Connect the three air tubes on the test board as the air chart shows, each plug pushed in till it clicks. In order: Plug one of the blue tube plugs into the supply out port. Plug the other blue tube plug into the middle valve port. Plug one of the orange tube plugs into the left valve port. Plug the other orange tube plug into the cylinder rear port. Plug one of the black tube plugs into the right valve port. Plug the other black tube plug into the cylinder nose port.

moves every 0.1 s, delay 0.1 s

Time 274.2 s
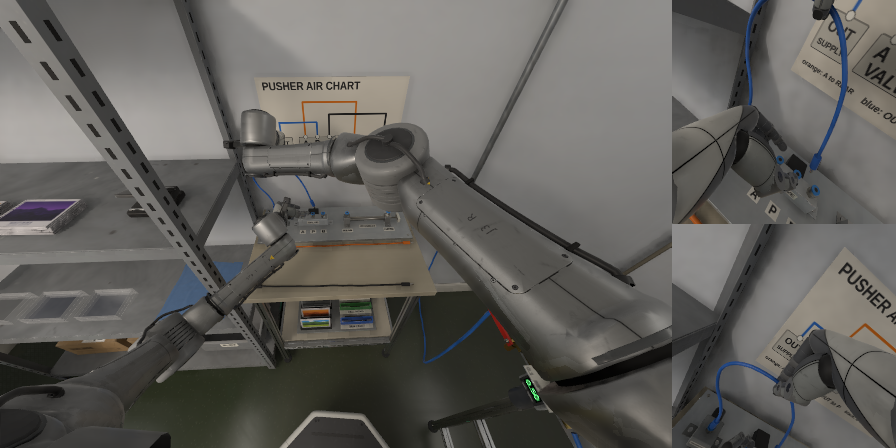C545 R451594417499597525497475597000t517543635i518556636m507549567r489546560e524545323 L466638409564552557571488431023t514476634i517422635m506453580r489456571e412630287 E503544

R504499498t501514495 L495500495501500497500
Rt501514495 L497499496500500498500
R503498498t501514495 L499499497
Rt501514495 L500499498
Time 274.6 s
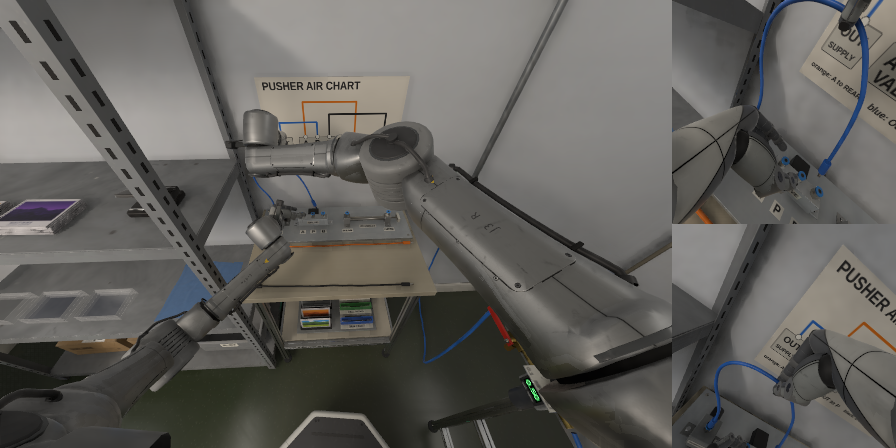C545 R452594417499597525497475597000t517543635i518556636m507549567r489546560e525544323 L463639407566549557571485431023t514476634i517422635m506453580r489456571e411631284 E503544

R502499498t501514495
Rt501514495
Rt501514495
Rt501514495
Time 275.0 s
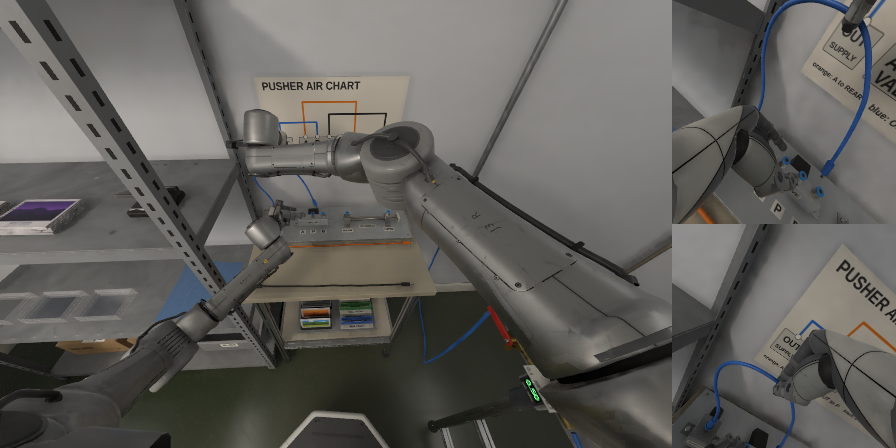C545 R452594417499597525497475597000t517543635i518556636m507549567r489546560e526544323 L463639407566549558571485432023t514476634i517422635m506453580r489456571e411631284 E503544

Rt501514495
Rt501514495
Rt501514495
Rt501514495
Rt501514495
Rt501514495
Rt501514495
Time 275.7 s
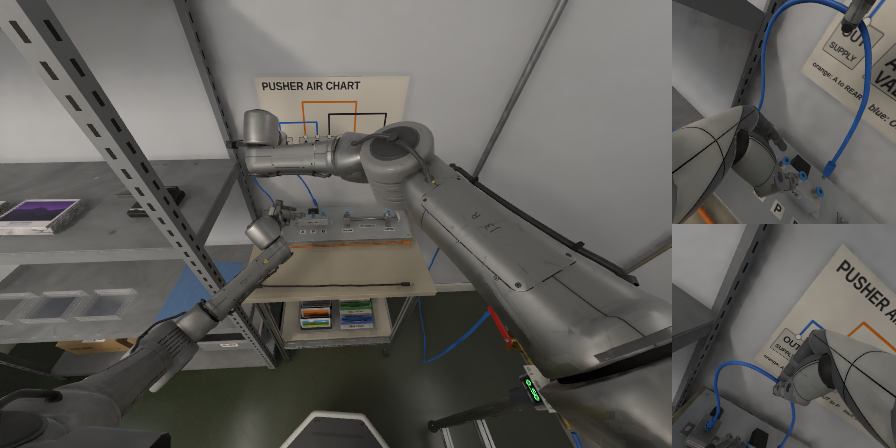C545 R452594417499597525497475597000t517543635i518556636m507549567r489546560e526544323 L463639407566549557571485432023t514476634i517422635m506453580r489456571e411631284 E503544

Rt501514495
Rt501514495
Rt501514495
R502498498500500501500t501514495
R502498498500500502500t501514495
R503499498500500504500t501514495
R504499498499500505500t501514495
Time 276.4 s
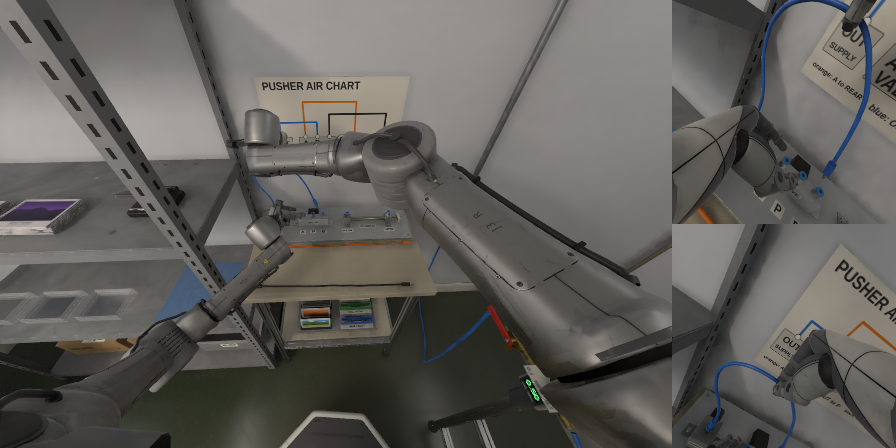C545 R452594417497597525498475597000t517543635i518556636m507549567r489546560e526544323 L463639407566549557571485432023t514476634i517422635m506453580r489456571e411631284 E503544

R505498498499500506500t501514495
R505498498500500507500t501514495e511500504
R505499498500500508500t501514495 Le499498503
R505499499500500508500t501514495
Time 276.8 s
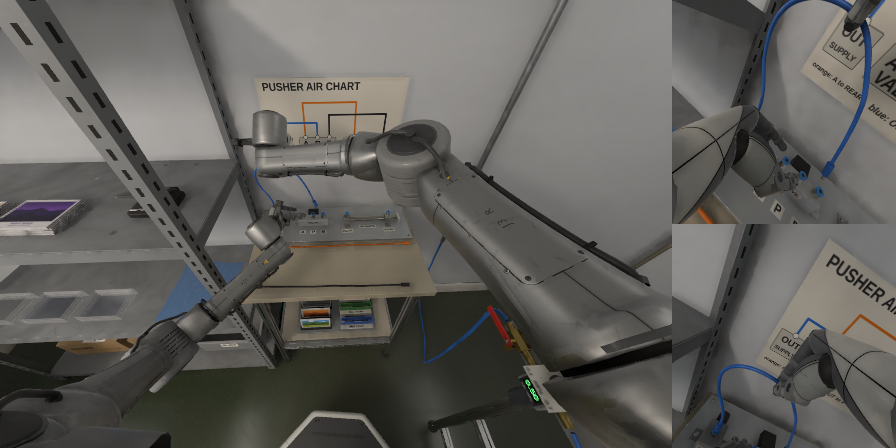C545 R453595417489596524500476597000t517543635i518556636m507549567r489546560e532545325 L463639407566549557571485432023t514476634i517422635m506453580r489456571e411632284 E503544

R505499499499500509500t501514495
R505497499499500510500t501514495
R506498498500500509500t501514495e517504504
R506498498500499509500t501514495
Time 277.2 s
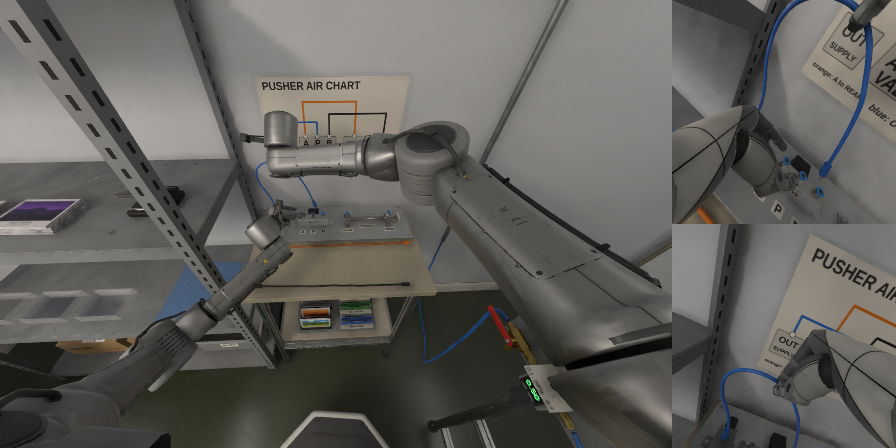C545 R454593417476594524504477597000t517543635i518556636m507549567r489546560e539545327 L463639407566549557571485432023t514476634i517422635m506453580r489456571e410631284 E503544

R506498498500500509500t501514495
R505499498499500509500t501514495
R504498499499500507500t501514495
R504499499500500506500t501514495
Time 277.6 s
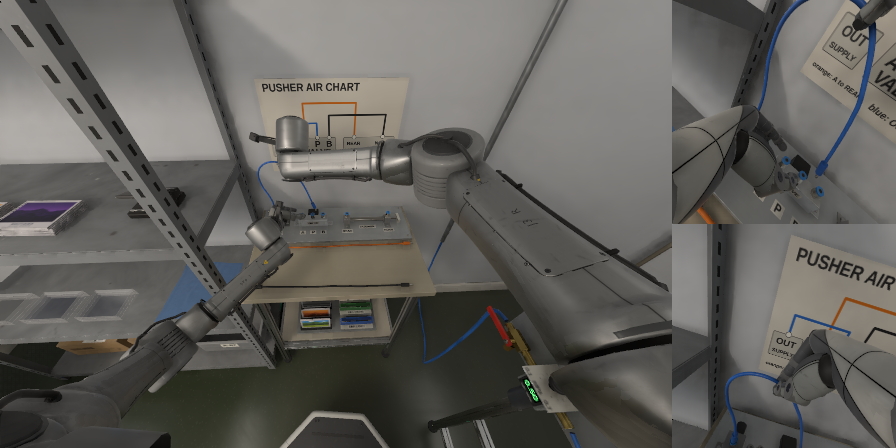C545 R455594417466591523506477597000t517543635i518556636m507549567r489546560e546548329 L463640407566549557571485432023t514476634i517422635m506453580r489456571e410631284 E503544

R503499498500500505500t501514495
R503499498500500504500t501514495
R502499499500500503500t501514495
R502499499t501514495
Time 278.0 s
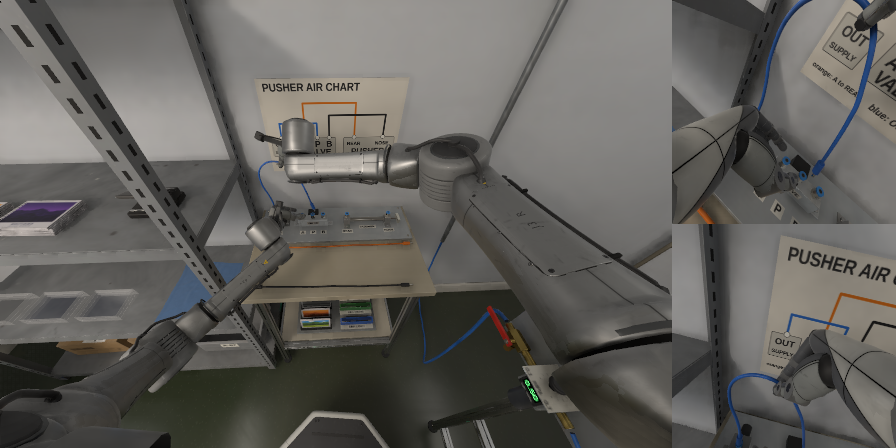C545 R456594417459588523508478597000t517543635i518556636m507549567r489546560e549550329 L463640407566549557571485432023t514476634i517422635m506453580r489456571e410631284 E503544

Rt501514495
Rt501514495
Rt501514495
Rt501514495
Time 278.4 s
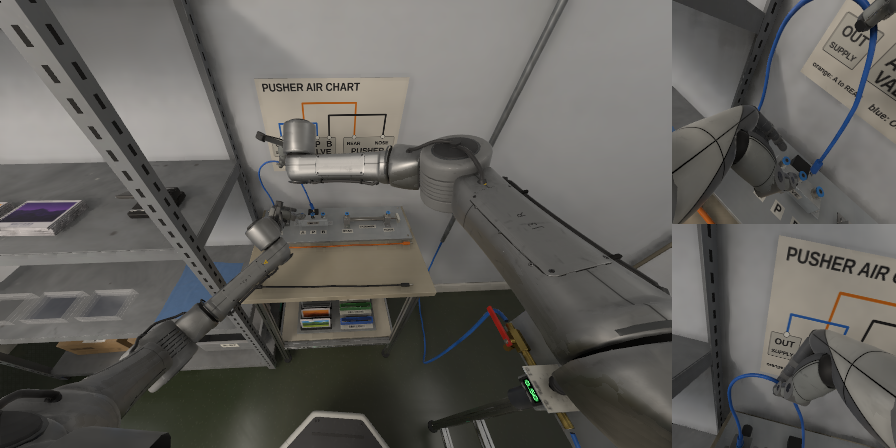C545 R456594417458588523508478597000t517543635i518556636m507549567r489546560e550551329 L463640407566549557571485432023t514476634i517422635m506453580r489456571e410631284 E503544

Rt501514495
Rt501514495
Rt501514495
Rt501514495
Rt501514495
Rt501514495
Rt501514495
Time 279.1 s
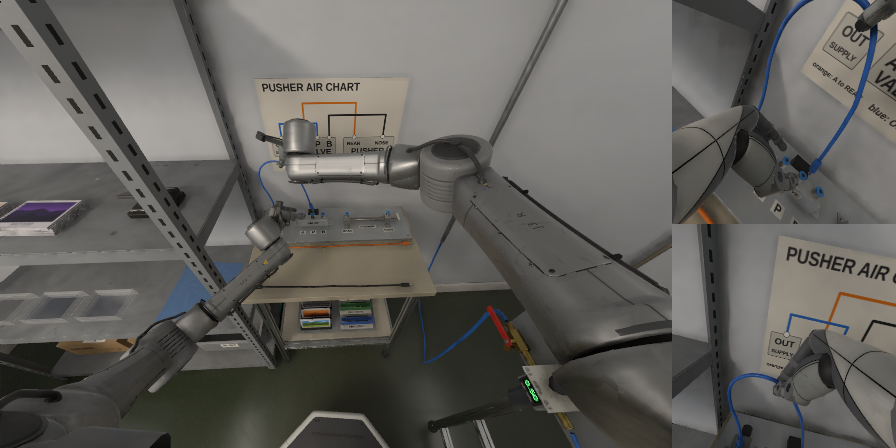C545 R456594417458588523508478597000t517543635i518556636m507549567r489546560e550551329 L463640407566549557571485432023t514476634i517422635m506453580r489456571e410631284 E503544

Rt501514495
Rt501514495
Rt501514495
R501499498t501514495
Rt501514495
R500500498t501514495
R500501498t501514495
R500501498t501514495
R500501498t501514495
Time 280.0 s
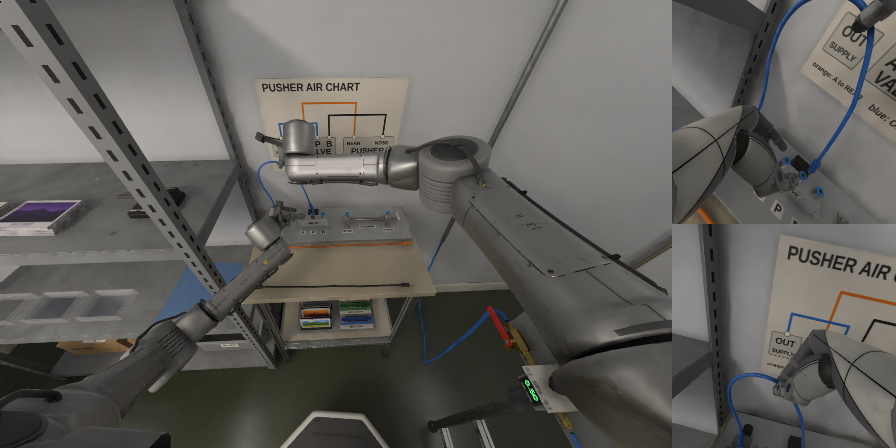C545 R456594417458588523508478597000t517543635i518556636m507549567r489546560e550551329 L463640407566549557571485432023t514476634i517422635m506453580r489456571e410631284 E503544

R500501498t501514495
R500501498t501514495
R500501499t501514495
R500502499t501514495
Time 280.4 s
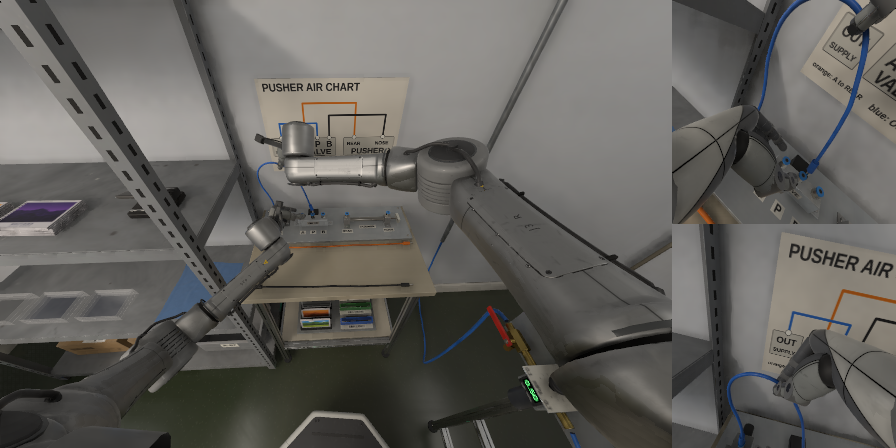C545 R455595417458588523508478597000t517543635i518556636m507549567r489546560e549552329 L463640407566549557571485432023t514476634i517422635m506453580r489456571e410631284 E503544

R501502498t501514495
Rt501514495
R502500498t501514495
R502501498t501514495
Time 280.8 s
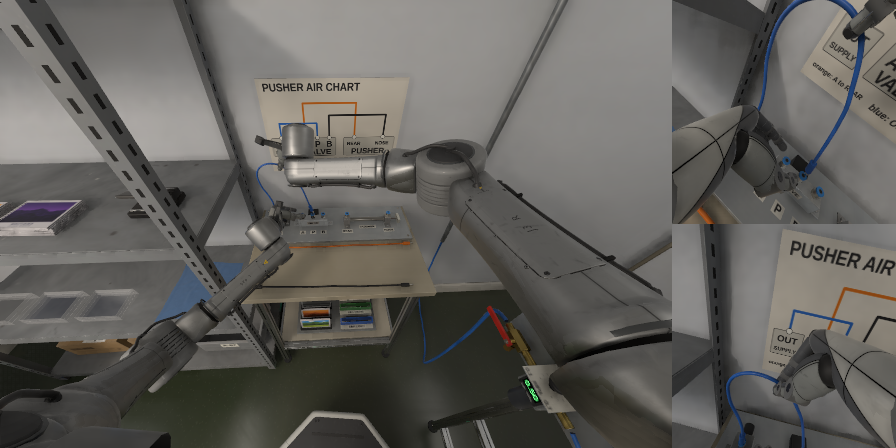C545 R455596417458588523508478597000t517543635i518556636m507549567r489546560e549553329 L463640407566549557571485432023t514476634i517422635m506453580r489456571e410631284 E503544

R501502498t501514495
R501501499t501514495
R501501499t501514495
Rt501514495
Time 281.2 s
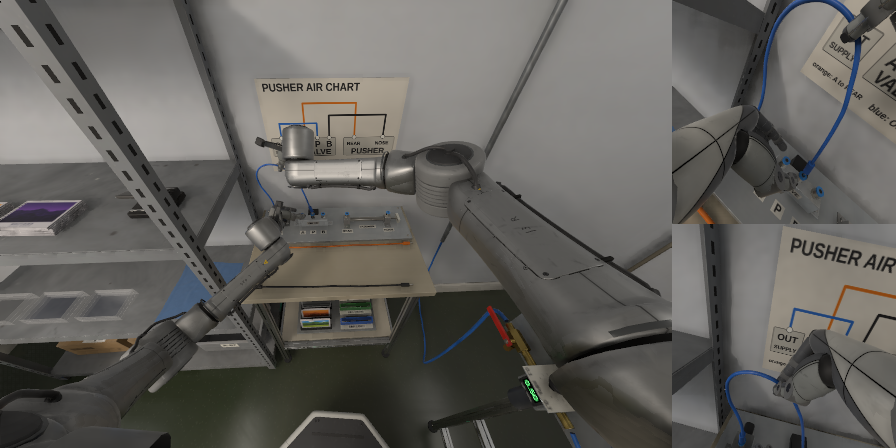C545 R455597417458588523508478597000t517543635i518556636m507549567r489546560e549553329 L463640407566549557571485432023t514476634i517422635m506453580r489456571e410631284 E503544

R501500498t501514495
R502500498t501514495
Rt501514495e497498500
Rt501514495
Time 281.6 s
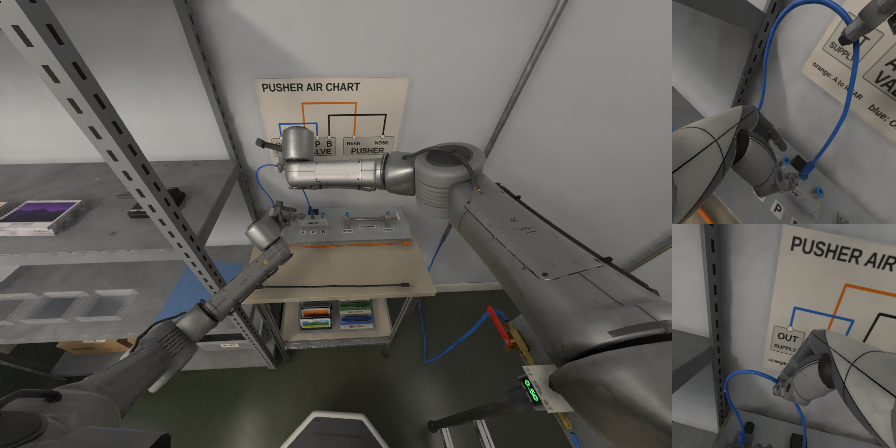C545 R455598417458588523508478597000t517543635i518556636m507549567r489546560e549554329 L463640407566549557571485432023t514476634i517422635m506453580r489456571e410631284 E503544

Rt501514495
Rt501514495
Rt501514495
Rt501514495 L502499499t501495500i500502500
Rt501514495 L503499501i499504500
Rt501514495 L505500502
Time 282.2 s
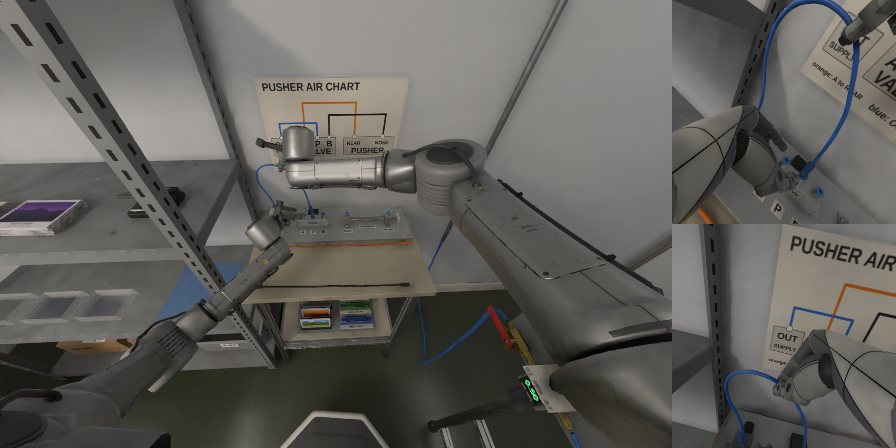C545 R455597417458588523508478597000t517543635i518556636m507549567r489546560e549552329 L463639407566549557571485432020t515474634i517423635m506453580r489456571e410631284 E503544

Rt501514495 L507500504499500501500t500499500i499501500
Rt501514495 L509500505499500502500t500495499i500503499m500500499r500500499
Rt501514495 L510501506499500502500t500499500i500501500m500500501r499500500
Rt501514495 L511502506499500502500t500499500m500500501r500500499
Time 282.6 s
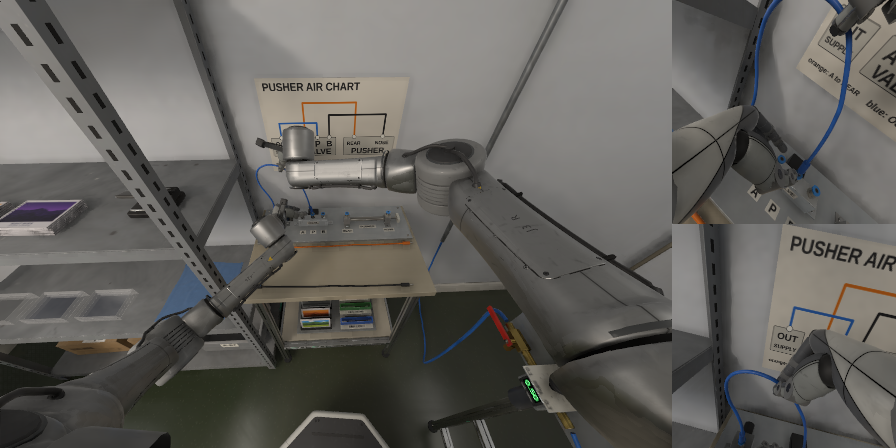C545 R455597417458588523508478597000t517543635i518556636m507549567r489546560e549552329 L466640409565550557571485432014t515470634i516426635m506453579r489456571e413630286 E503544

Rt501514495 L511500507499500502500t500498500i500503500m500500499r500500498
Rt501514495 L511501507499499502500t500501500i500501500m500500501r501500500e509497513
Rt501514495 L510501506499499502500t500499500i500501500m500500501r500500501
Rt501514495 L509501506499500502500t500502500m500500501
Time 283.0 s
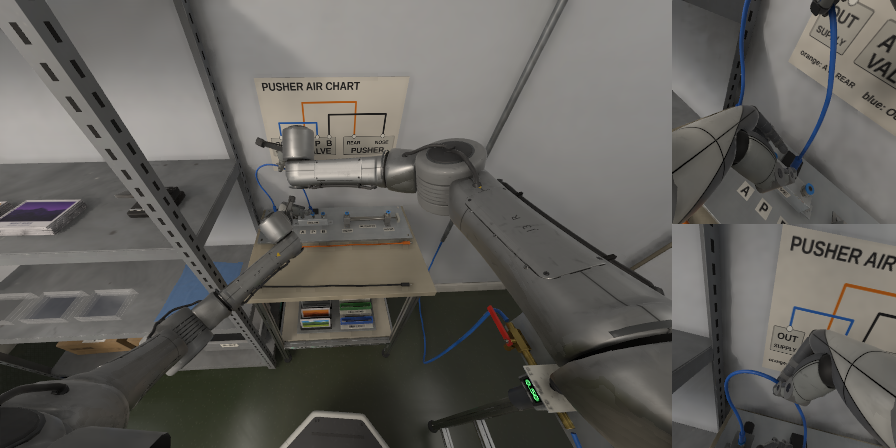C545 R455597417458588523508478597000t517543635i518556636m507549567r489546560e549552329 L470641413563553557572486432013t515469634i516427635m507453580r489457570e417629290 E503544

Rt501514495 L509501505499500502500
Rt501514495 L508500504
R501499498t501514495 L506500503500500501500t500501500
Rt501514495 L504500501
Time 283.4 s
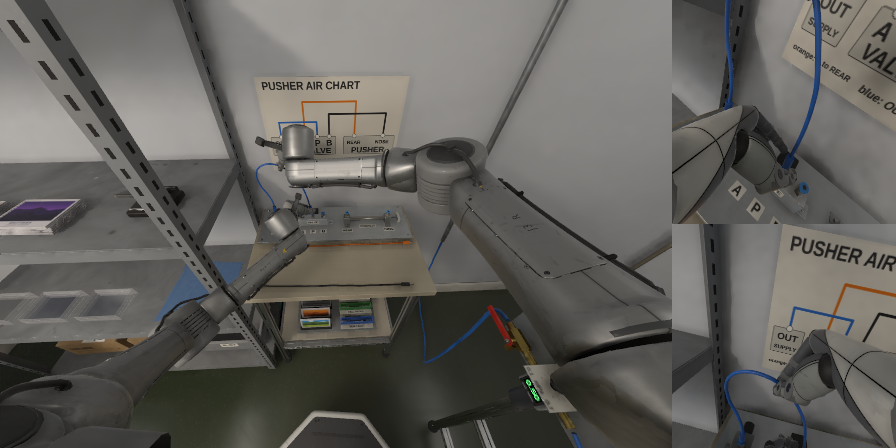C545 R455597417458588523508478597000t517543635i518556636m507549567r489546560e549552329 L473641415562555556573486433014t515471634i516427635m507453580r489456571e420628293 E503544

Rt501514495 L502499500
Rt501514495
Rt501514495
Rt501514495
Rt501514495 Lt501498500i500503500
Rt501514495 L500498499501500499500i500502500
Rt501514495 L499498498t500496499i500504499m500500497r500500498
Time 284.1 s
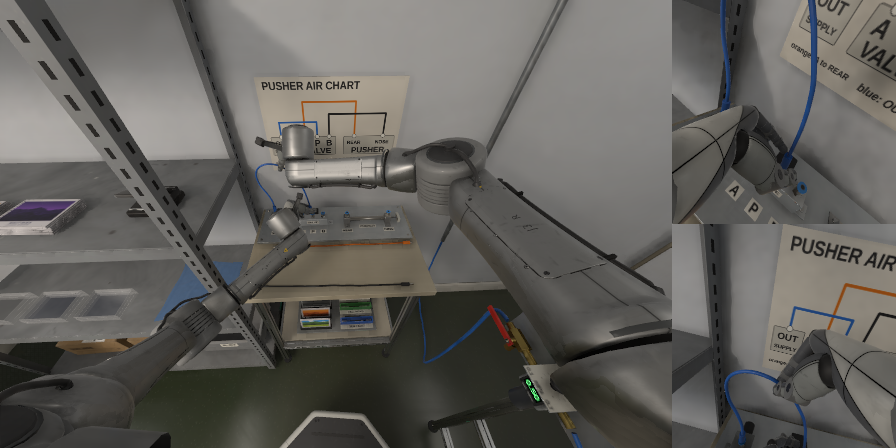C545 R455597417458588523508478597000t517543635i518556636m507549567r489546560e549552329 L474642416562555556573487433014t515471634i517427635m507453580r489456571e421628294 E503544

Rt501514495 L499498498501500499500t500499500i500502500m500499500r500500501
Rt501514495 L499498498501500499500t500498500i500503500r500500499
Rt501514495 L500499499t500498500i500502500m500500499r500500498
Rt501514495 Lt500502500i500499500m500500501r500500501
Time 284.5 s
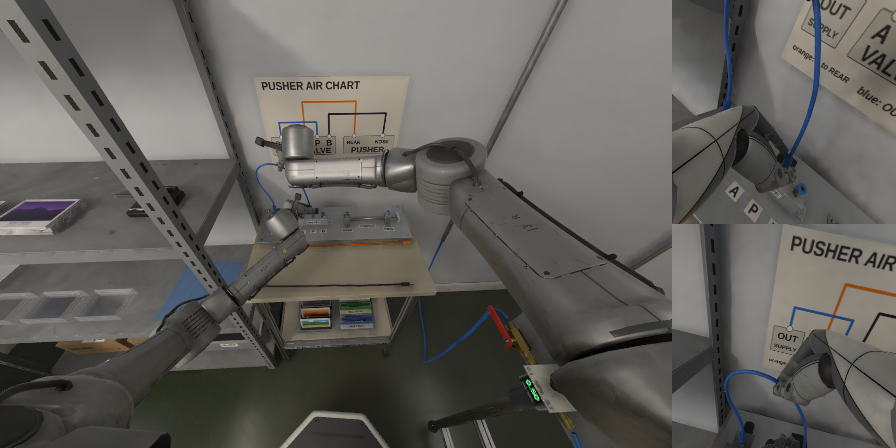C545 R455597417458588523508478597000t517543635i518556636m507549567r489546560e549552329 L473641416563553557572486432010t516468634i517430635m507453579r489457571e420628293 E503544

Rt501514495 Lt500501500i500499500
Rt501514495 Lr500500502
Rt501514495 Lt500498500i499503500
Rt501514495 Lt501496500i500504500
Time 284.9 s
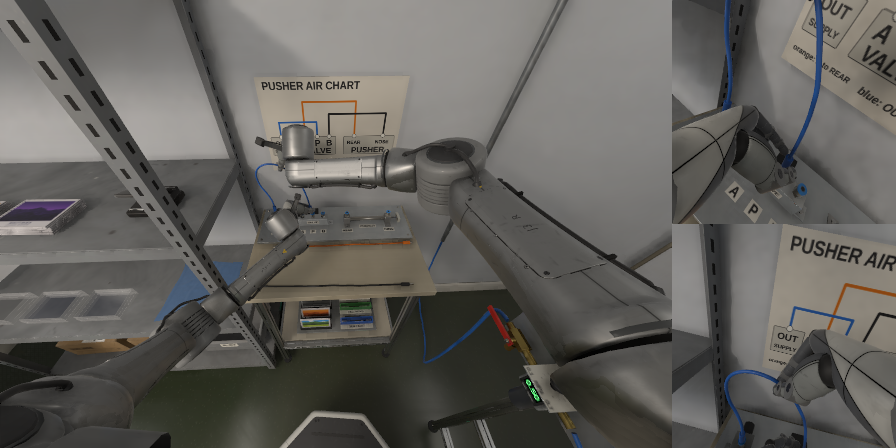C545 R455597417458588523508478597000t517543635i518556636m507549567r489546560e549552329 L473641416563553557572486432011t515469634i517430635m507453580r489457572e420628293 E503544

Rt501514495
Rt501514495 Li500504500
Rt501514495 Lt500498500i500504500
Rt501514495 Lt500498500i500504500
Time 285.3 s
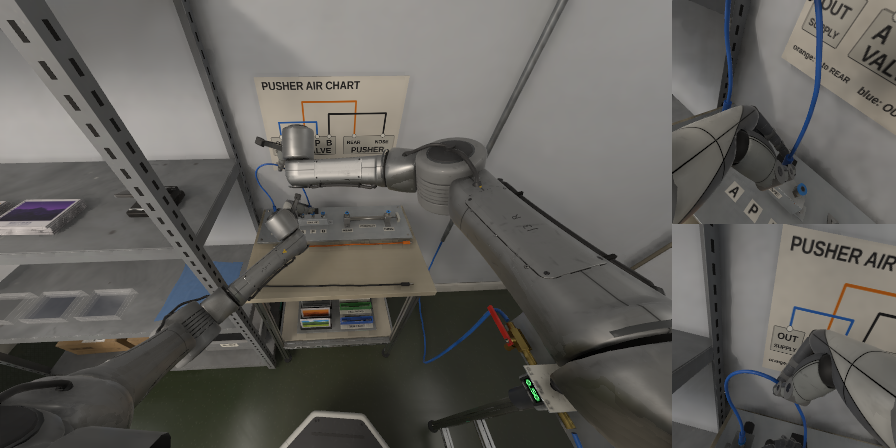C545 R455597417458588523508478597000t517543635i518556636m507549567r489546560e549552329 L473641416563553557572486432005t516465634i517435635m507453580r489457572e420628293 E503544

Rt501514495 Lt500497500i500504500
Rt501514495 Lt500501500i500501500
Rt501514495 Lt500496499i501505498m500500499r500500499
Rt501514495 Lt501492498i502509497m500500496r500500497
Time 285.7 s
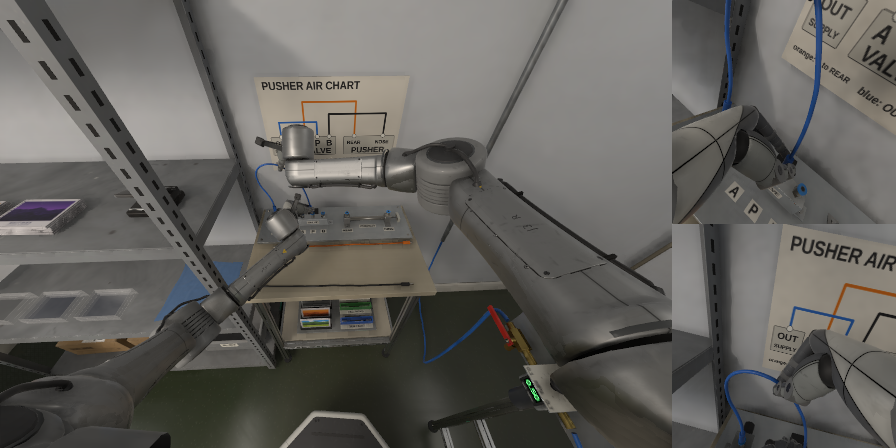C545 R455597417458588523508478597000t517543635i518556636m507549567r489546560e549552329 L473641416563553557572486432003t516464634i517437636m507453580r489457572e420628293 E503544

Rt501514495 Lt501489497i502510497r500500497
Rt501514495 Lt501490497i501509497m500500497r500500497
Rt501514495 Lt501489497i501510497m500500497r500500497
Rt501514495 Lt501489497m500500497r500500497
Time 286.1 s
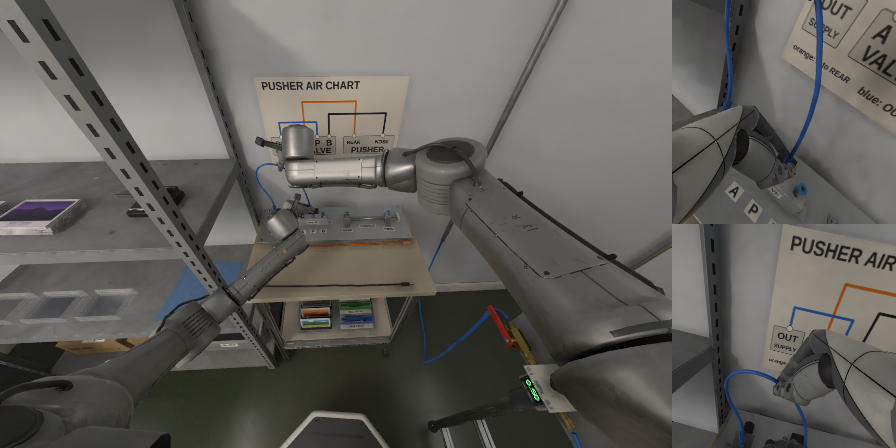C545 R455597417458588523508478597000t517543635i518556636m507549567r489546560e549552329 L473641416563553557572486432001t516463634i518439635m507453576r489456568e420628293 E503544

Rt501514495 Lt501489497m500500497r500500497
Rt501514495 Lt501489497i502511496m500500497r500499497
Rt501514495
Rt501514495 Lt501490497m500500497r500499497
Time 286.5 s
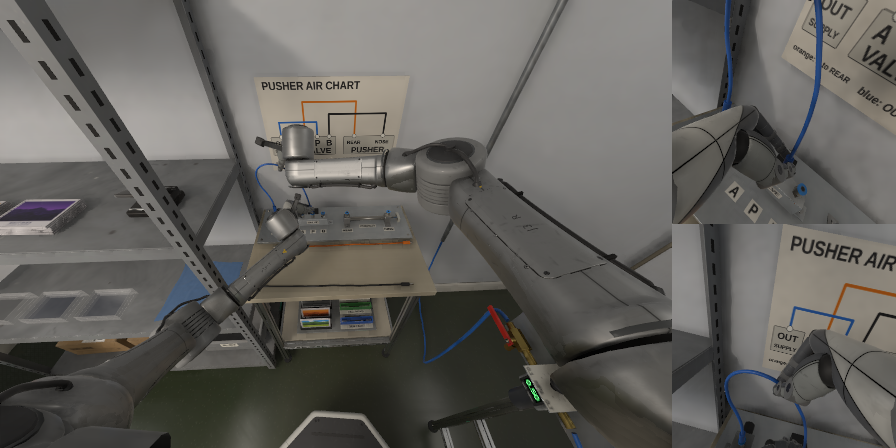C545 R455597417458588523508478597000t517543635i518556636m507549567r489546560e549552329 L473641416563553557572486432001t516463634i517439635m507452572r489456564e420628293 E503544

Rt501514495
Rt501514495 L502498499500500502500t501489497m500500497r500499498
R502499499t501514495 L503498499501500505500
R503499499t501514495 L504498499501500508500
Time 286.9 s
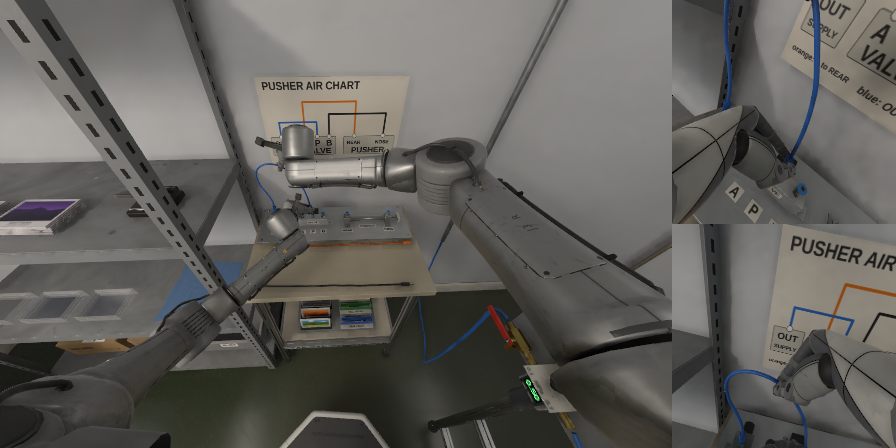C545 R455597417458588523508478597000t517543635i518556636m507549567r489546560e549552329 L473641416562554557573488432001t516463634i518439635m507452569r489455561e421628293 E503544

R504500498t501514495 L505499499500499511500t501489496m500499499r500499499
R504500498t501514495 L505499499500499511500
R503501499t501514495 L505499499500500508500
R502502499t501514495 L503501499500500504500
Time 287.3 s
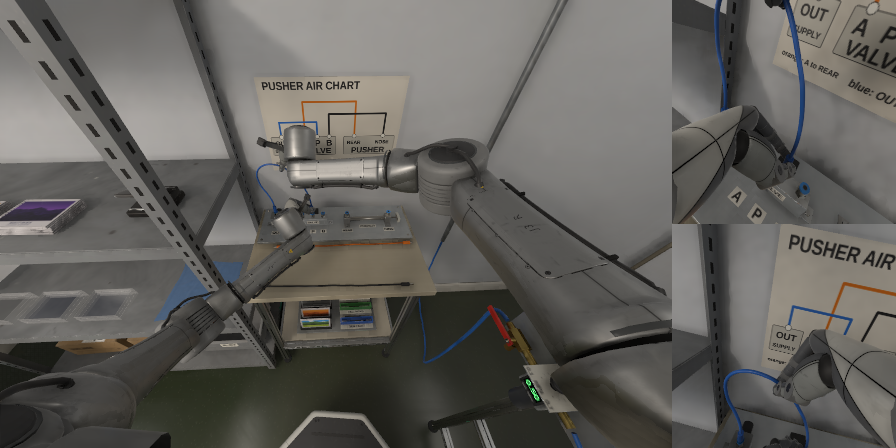C545 R456597417458588523508478597000t517543635i518556636m507549567r489546560e550552329 L474641416554561558574498433002t516463634i518439635m507451568r489454560e422627295 E503544

R501503498t501514495
R501503498t501514495 L501502499
R501503499t501514495 L501502499
Rt501514495 L501502499
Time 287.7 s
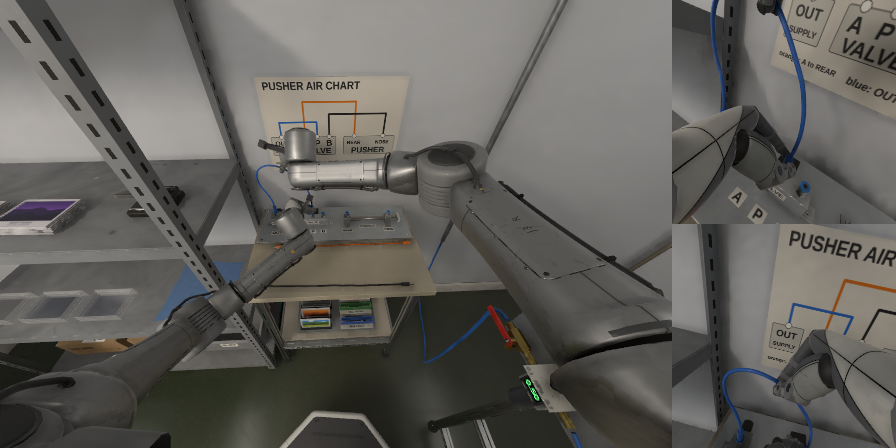C545 R456599417458588523508478597000t517543635i518556636m507549567r489546560e550553329 L475641416552563558574500433002t516463633i518439635m507451568r489454560e423627296 E503544

Rt501514495
Rt501514495
Rt501514495
Rt501514495
Rt501514495 Lt502481494i503518493m500500501r500500501
Rt501514495 Lt504471488i505527486
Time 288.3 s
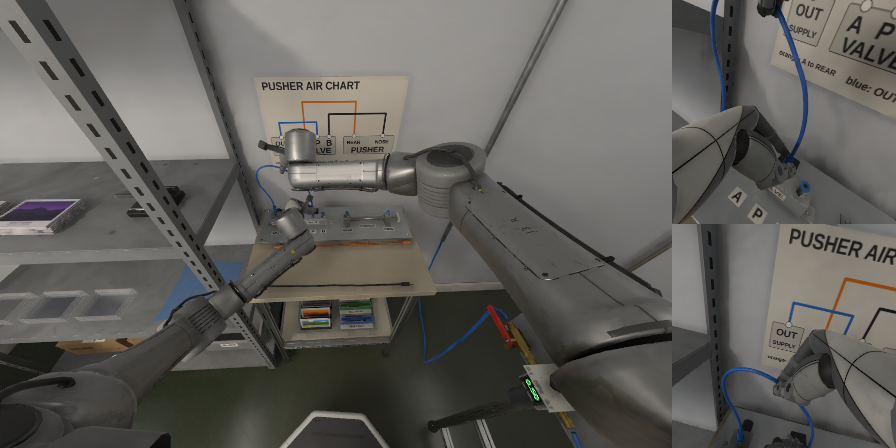C545 R456599417458588523508478597000t517543635i518556636m507549567r489546560e549554329 L475642416552563558574500433002t516463633i518439635m507451568r489454560e423627296 E503544

Rt501514495 L501502499t504470487i505529485
Rt501514495 L501503499t504470487i505530485m500500499
Rt501514495 L500504499t504470487r500500499
Rt501514495 L500505499t504470487
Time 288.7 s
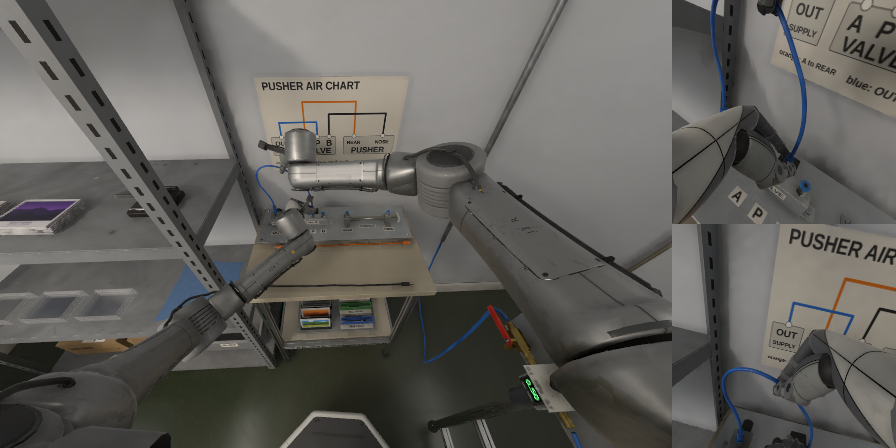C545 R456599417458588523508478597000t517543635i518556636m507549567r489546560e549554329 L475642416552563558574500433000t517462633i518440635m507451568r489454561e423627296 E503544

Rt501514495 L501505499t504470487
Rt501514495 L501506499t504470487e501498502
R501500499t501514495 L501507499t504470487
R501500499t501514495 L500508499t504471487
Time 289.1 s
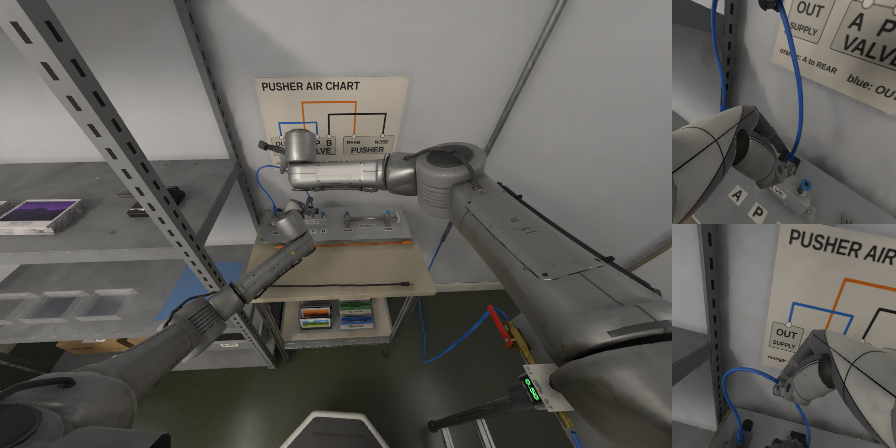C545 R456599417458588523508478597000t517543635i518556636m507549567r489546560e549554329 L475643416552563558574501433000t517461633i518439635m507451568r489454560e423627296 E503544

Rt501514495 L501509499t504471487
Rt501514495 L501509500t504471487
Rt501514495 L501510500t504471487
Rt501514495 L500511499t504471487
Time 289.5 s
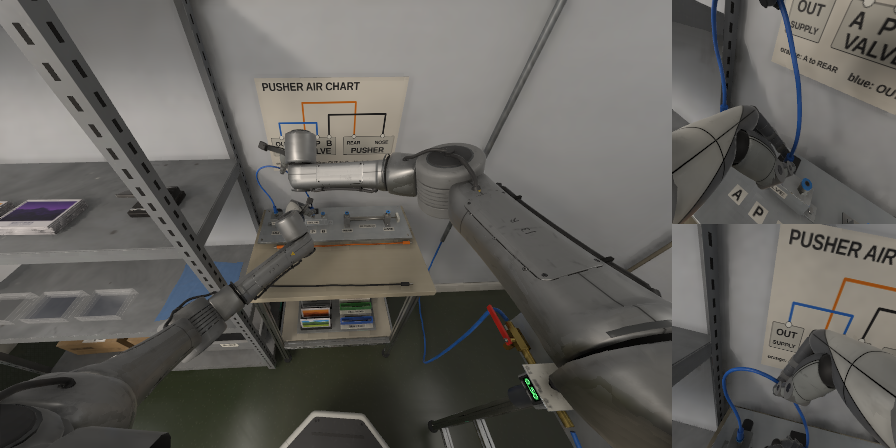C545 R456599417458588523508478597000t517543635i518556636m507549567r489546560e549554330 L475644417552563558574501433000t517461633i518439635m507451568r489454560e423627296 E503544

Rt501514495 Lt504471487
Rt501514495 Lt504471487
Rt501514495 L501508499t504471487
Rt501514495 Lt504471487
Rt501514495 Lt503471487i505531484
Rt501514495 L501508499499500501500t503471487
Rt501514495 Lt503471487
Rt501514495 L501507499t503471487
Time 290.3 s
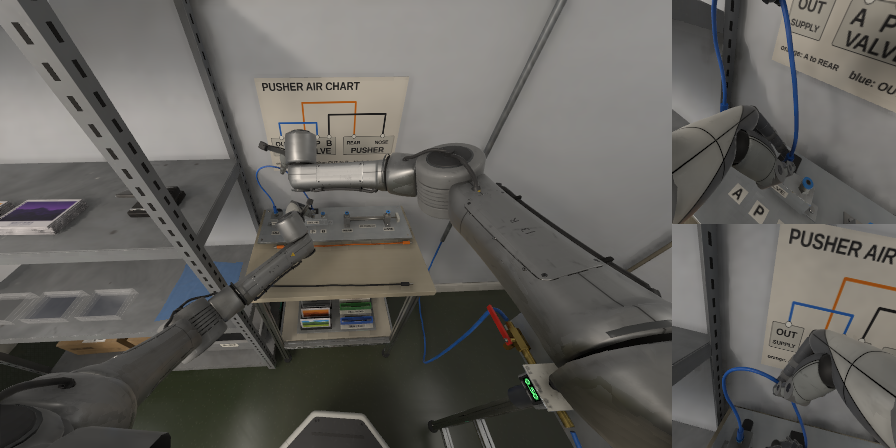C545 R456599417458588523508478597000t517543635i518556636m507549567r489546560e549554329 L475645416552563558574501433000t517461633i518439635m507451568r489454560e423628296 E503544

Rt501514495 L501505499t503471487
Rt501514495 L501504499t503471487
Rt501514495 L501503499t503471487
Rt501514495 L501501499t503471487
Rt501514495 L501500499t503471487
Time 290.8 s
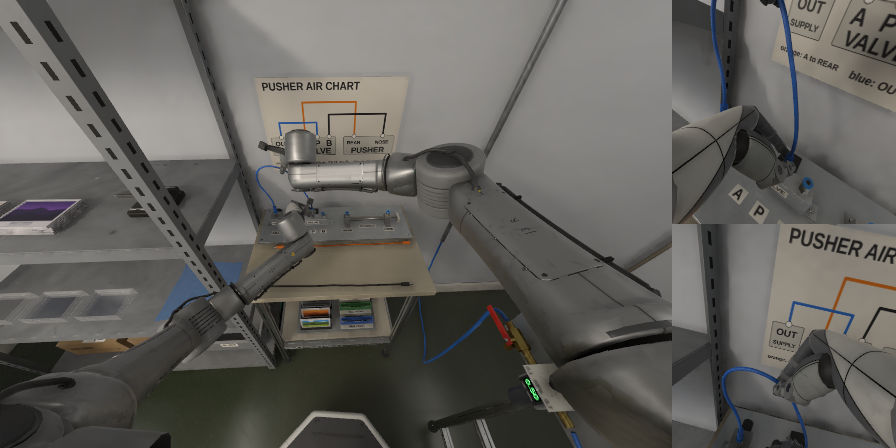C545 R456599417458588523508478597000t517543635i518556636m507549567r489546560e549554329 L475644416552563558574501433000t517461633i518439635m507451568r489454560e423627296 E503544

Rt501514495 L501499499t503471487
Rt501514495 L501497499t503471487
Rt501514495 L501496499t503471487
Rt501514495 L501495499t503471487
